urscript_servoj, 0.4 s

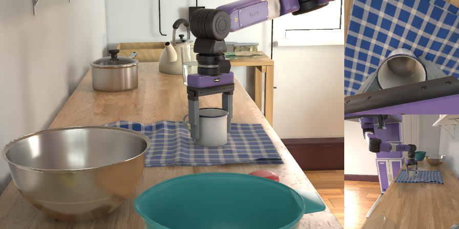R joints -29 76 -101 100 -106 82 -81, 420 485 35, 0 0 -100, -53 85 0, 86. Torso joints 546. Camera -946 603 424, 97 -2 -25, -2 -100 -2
servoj([-0.5055, 1.3251, -1.7641, 1.7471, -1.8454, 1.4279, -1.4078])
rq_move(55)
set_torso([0.546])

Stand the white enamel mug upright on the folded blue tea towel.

servoj([-0.5041, 1.3341, -1.7576, 1.7550, -1.8366, 1.4350, -1.4041])
rq_move(0)
